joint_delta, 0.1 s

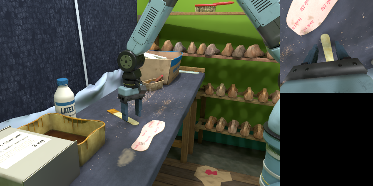R joints -50 33 -5 117 5 30 26, 552 409 32, 0 0 -100, -27 96 0, 56. Camera -236 721 403, 87 -38 -31, -40 -92 0

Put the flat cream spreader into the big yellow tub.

R502516503499502485499500
